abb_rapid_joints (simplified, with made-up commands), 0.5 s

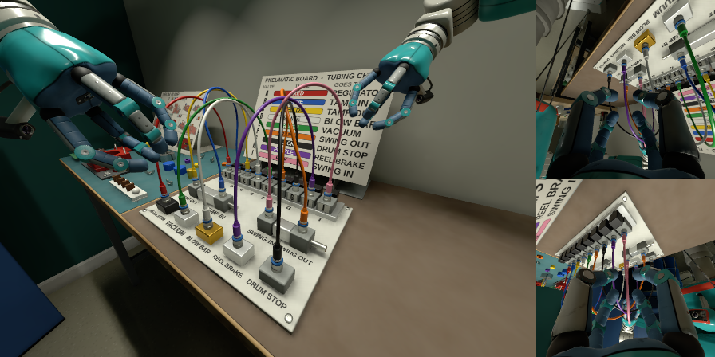R joints 88 56 -82 74 137 -77 -124, 517 -184 213, -19 57 -80, -85 32 43, 32, tips 0 -23 123, 22 0 123, 0 23 123, -23 0 123. L joints 50 63 -39 126 95 -67 -61, 380 139 191, 8 -63 -77, 63 63 -45, 32, tips 0 23 123, 22 0 123, 0 -23 123, -23 0 123. Torso joints 487. Base. Head 0 25. Camera 169 0 251, 91 0 -43, 0 -100 0
T_ROB_R: MoveAbsJ [87.7,56.3,-82.0,73.9,136.6,-76.6,-124.3], v10, fine, tool0;
T_ROB_R: g_MoveTo 31.8;
T_ROB_R: Set_thumb [0.0,-22.6,123.0];
T_ROB_R: Set_index [22.3,0.0,123.1];
T_ROB_R: Set_middle [0.0,22.5,122.9];
T_ROB_R: Set_ring [-22.8,0.0,123.3];
T_ROB_L: MoveAbsJ [50.4,63.1,-39.0,126.3,95.4,-66.8,-60.8], v10, fine, tool0;
T_ROB_L: g_MoveTo 32.2;
T_ROB_L: Set_thumb [0.0,22.7,123.4];
T_ROB_L: Set_index [22.4,0.0,123.2];
T_ROB_L: Set_middle [0.0,-22.9,123.2];
T_ROB_L: Set_ring [-22.9,0.0,123.4];
Set_torso [486.8];
Set_base [0.0,0.0,0.0];
Set_head [-0.1,25.1];

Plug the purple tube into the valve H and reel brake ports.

T_ROB_R: MoveAbsJ [92.0,77.4,-83.6,103.8,131.5,-64.6,-100.6], v300, fine, tool0;
T_ROB_R: Set_thumb [0.0,-22.1,123.6];
T_ROB_R: Set_index [22.2,0.0,123.3];
T_ROB_R: Set_middle [0.0,22.4,122.9];
T_ROB_R: Set_ring [-23.0,0.0,123.3];
T_ROB_L: MoveAbsJ [53.1,64.7,-32.5,116.0,111.6,-75.0,-78.9], v150, fine, tool0;
T_ROB_L: g_MoveTo 32.4;
T_ROB_L: Set_thumb [0.0,22.2,123.1];
T_ROB_L: Set_index [22.5,0.0,123.5];
T_ROB_L: Set_middle [0.0,-22.7,123.2];
T_ROB_L: Set_ring [-23.7,0.0,123.3];
